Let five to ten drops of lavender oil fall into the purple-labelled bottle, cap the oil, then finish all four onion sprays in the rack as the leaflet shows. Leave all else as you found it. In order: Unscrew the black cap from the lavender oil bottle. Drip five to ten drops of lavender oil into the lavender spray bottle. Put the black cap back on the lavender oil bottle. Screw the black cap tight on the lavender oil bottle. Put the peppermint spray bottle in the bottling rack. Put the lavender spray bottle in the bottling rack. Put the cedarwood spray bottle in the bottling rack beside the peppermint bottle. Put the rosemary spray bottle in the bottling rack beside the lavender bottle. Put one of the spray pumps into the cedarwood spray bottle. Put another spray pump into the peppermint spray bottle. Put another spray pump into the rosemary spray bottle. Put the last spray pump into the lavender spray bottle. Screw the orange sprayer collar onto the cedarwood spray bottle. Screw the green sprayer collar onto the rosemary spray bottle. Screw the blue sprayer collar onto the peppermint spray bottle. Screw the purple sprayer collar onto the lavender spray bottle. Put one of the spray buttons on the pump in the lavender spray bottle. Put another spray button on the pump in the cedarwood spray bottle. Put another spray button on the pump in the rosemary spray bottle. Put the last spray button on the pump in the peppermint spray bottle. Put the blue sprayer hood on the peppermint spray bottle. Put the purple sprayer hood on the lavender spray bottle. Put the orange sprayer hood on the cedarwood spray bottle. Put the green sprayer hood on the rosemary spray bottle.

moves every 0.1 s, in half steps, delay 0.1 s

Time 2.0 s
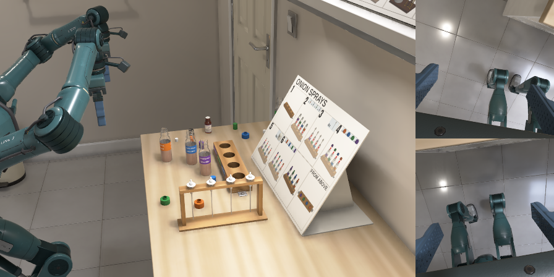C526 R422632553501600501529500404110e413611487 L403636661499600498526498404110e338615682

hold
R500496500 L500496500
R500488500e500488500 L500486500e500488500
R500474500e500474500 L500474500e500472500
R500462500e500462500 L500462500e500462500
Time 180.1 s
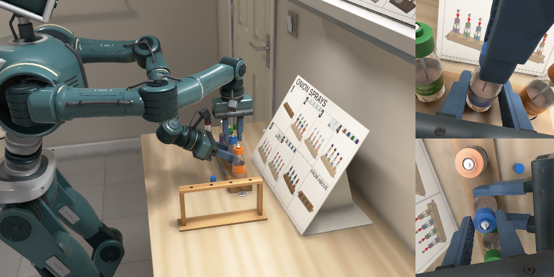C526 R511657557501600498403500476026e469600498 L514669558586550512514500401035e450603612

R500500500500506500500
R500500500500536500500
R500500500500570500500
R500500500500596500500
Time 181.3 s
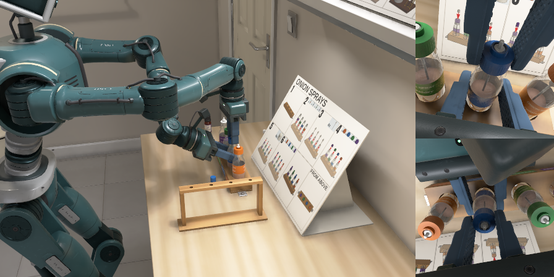C526 R511657561499600499483501598025e469599498 L514669558586549512514500401035e450603612

R498500503500612500500
R499498504500612500500
R500498503503612500500
R500498503503614500500
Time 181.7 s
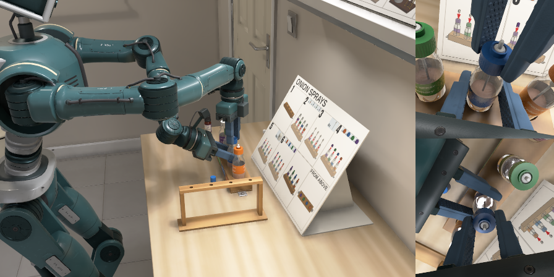C526 R513657561499600499559501581025e469599499 L514668558586549512515499401035e450603612

R500498503503614500500e500492500
R499498504501606498500
R500498503501592498500
R502498501500558500500
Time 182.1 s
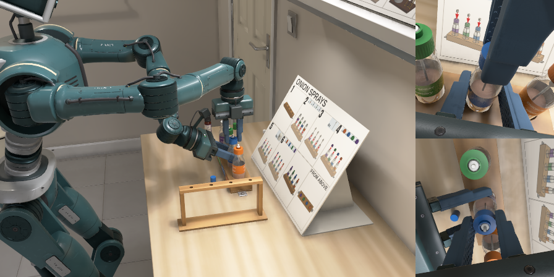C526 R514657561499600501599501516026e469598498 L514669558586550511513499401035e450602613

hold
R503498500500508500500
R501498498
hold
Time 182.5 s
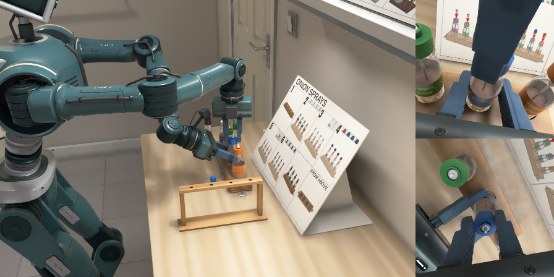C526 R515657561499600501600501492026e469598499 L514668558586550511513499401035e450602612

hold
hold
hold
hold
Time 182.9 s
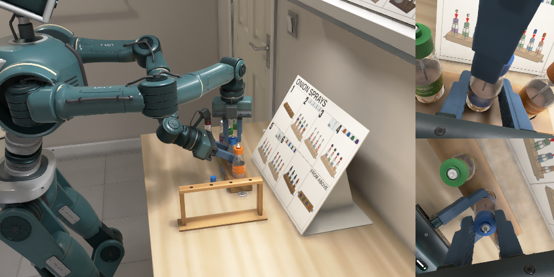C526 R515657561499600501600501492026e469598499 L514668558586550511513500401035e450602612

hold
hold
R501498498500502500515 L499500502500496500514
R500498500500502500513
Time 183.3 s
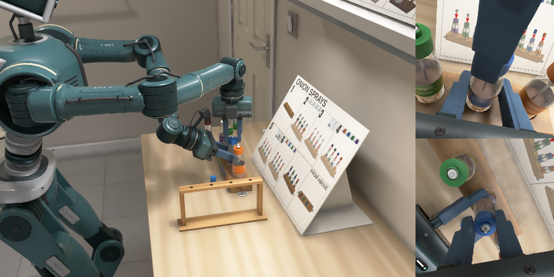C526 R515657561499600501600501492026e469598499 L514668558586550511513500401035e450602612

hold
hold
R500498500 L498498499
R500480500500498500500 L484490498
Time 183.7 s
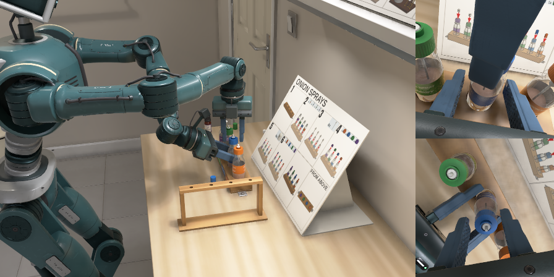C526 R515657560500600501600501491039e469598499 L514669558586550512515500401049e450603612

R500460500500490500500 L468482495498500499500
R497450498500460500500 L448470497491496498500
R492454494500428500500 L436466503478490498495
R486466486500410500500 L445470530461480497500
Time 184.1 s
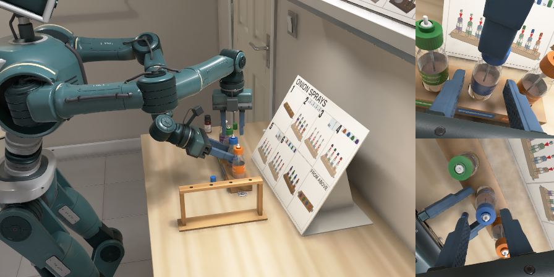C526 R515650561499600501600501503039e469595498 L508665557586550512515497401049e450600613

R478478480500404500500 L460480560447472496500
R474488474500404500500 L474490587438466494500
R471494472500404500500 L481496600434464493500
R470498471500404500500 L484500607429462492500
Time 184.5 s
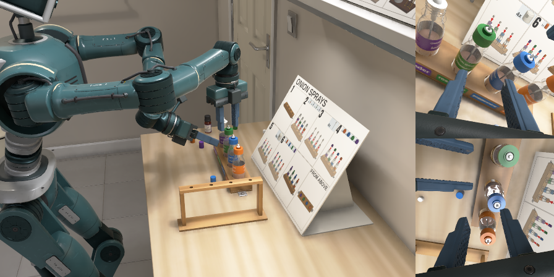C526 R509645558499600501577500564039e467593492 L498660568586551510532464412044e449599629

R468500472499404502500 L484502607425460494500
R468500472499404502500 L488502598424458496500
R470500473500404500500 L499500588424458496500
R473498473500404500500 L509500579424456496500e449514580
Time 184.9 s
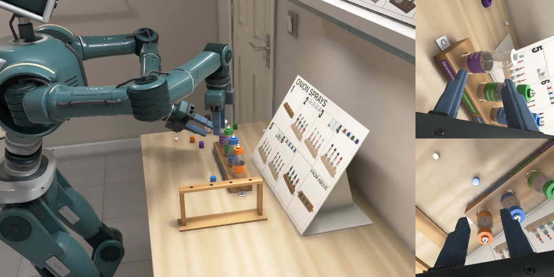C526 R501645551499600499517501598039e465593484 L495660591585552507549425455044e441606655

R473498473500404500500 L518498571424456496500e454500563
R473500473499404502500 L533498562424456499500e456506555
R474500474499404502500 L549500557424456499500e459522544
R473500476499404502500 L568498549424454499500
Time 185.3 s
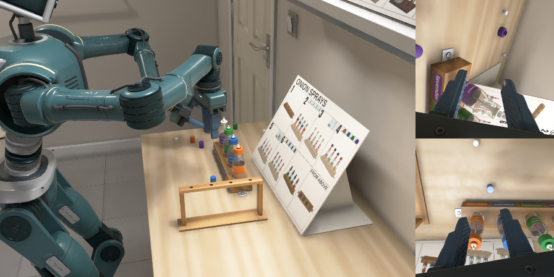C526 R494644544499600499450501587039e463594476 L498660606585553505551416517044e431609670

R472500475500404500500e485500470 L583498541423454500500
R470500476502404501500e484498469 L593498528424454499500
R470500476502404501500 L597500519426454500500
R473500476499404502500 L598514515428454501500
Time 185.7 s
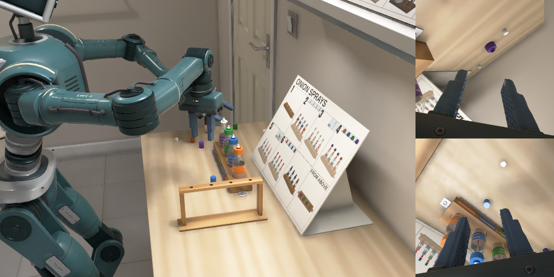C526 R488644538500600498406501535039e460594470 L514660616584554504535441573044e427615673

R474498474499404502500 L594530514429456502500
R472500475500404500500 L581550511439462503500
R468500472500404500500 L568562508453468501500
R468500472500402500500 L544558502472482500500e517532457
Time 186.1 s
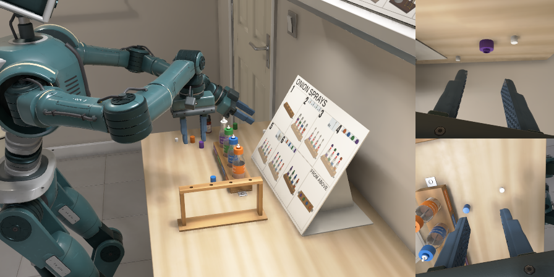C526 R483644531501600499406501467039e456596464 L533666619582557502508485599044e432624664

R468498472499402502500 L524546499487492500500e510518472
R465498470499404502500 L510524497
R465498467500404500500 L502510497
R462500467500406500500e467500464
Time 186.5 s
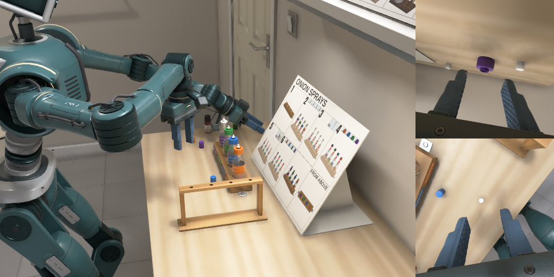C526 R478644525502600499449500414039e451597457 L540676620582558502498499600044e434629657

R459500468500412500500e466500465
R466500473499430502500e471498472
R476500478499452502500
R489500488500474500500
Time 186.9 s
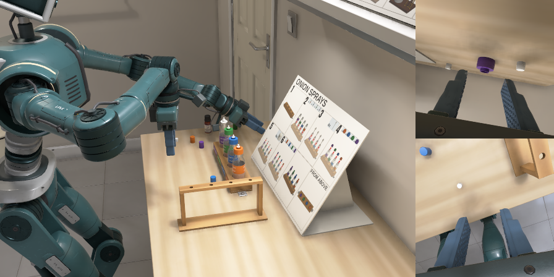C526 R472644519502600501508501400039e445597450 L540676620582558502499499600044e434629657

hold
hold
R500500500
hold
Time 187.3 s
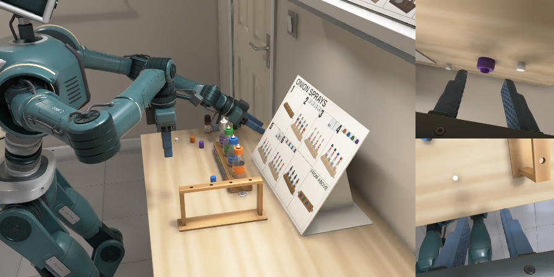C526 R471644517502600501519501402039e443597449 L540676620582558502499499600044e434630657

hold
hold
hold
L512506502
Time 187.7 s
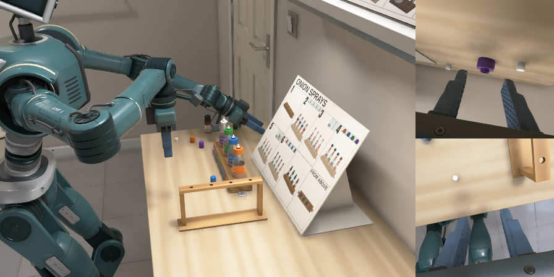C526 R471644517502600501519501402039e443597449 L540676620582558502499499600044e434630657

L524514502
L534522499
L536524500
L533522501
